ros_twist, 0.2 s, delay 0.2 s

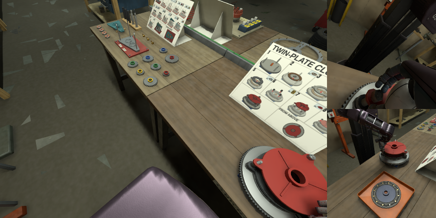R 398 -249 973, -1 1 -100, -85 53 1, 28, tips 12 19 104, 20 59 106, 5 59 105, -8 34 55, -18 33 50. Base. Head 50 55. Camera 99 55 1431, 37 44 -82, 77 -64 0

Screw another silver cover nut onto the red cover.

twist: {linear: {x: 0.000, y: 0.002, z: 0.000}, angular: {x: 0.00, y: 0.00, z: 0.00}}
gripper: {position: 0.021}
thumb: {thumb_x: -0.004, thumb_y: 0.027, thumb_z: 0.000}
index: {index_x: 0.000, index_y: -0.030, index_z: 0.000}
middle: {middle_x: -0.005, middle_y: -0.027, middle_z: 0.002}
ring: {ring_x: 0.000, ring_y: 0.000, ring_z: 0.000}
little: {little_x: 0.000, little_y: 0.000, little_z: 0.000}
cmd_vel: {linear: {x: 0.000, y: 0.000}, angular: {z: 0.00}}
head: {pan: 0.00, tilt: 0.00}
